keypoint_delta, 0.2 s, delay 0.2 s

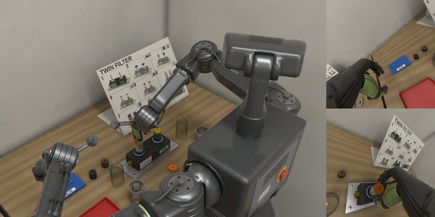R -86 921 963, 0 100 0, -22 0 98, 41, tips 14 19 124, 24 75 125, 7 75 126, -10 40 66, -21 39 59. L -312 839 696, -1 100 0, 72 1 -69, 35, tips 15 -22 124, 24 -72 125, 7 -72 126, -10 -40 66, -21 -39 60. Base. Camera 1862, 0 62 78, 100 -1 0

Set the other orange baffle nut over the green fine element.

R500500500510499498490499501t500500500i500500500m500500500r500500500l500500500 L500500500502500496496500503t500500500i500500500r500500500l500500499 B500500500
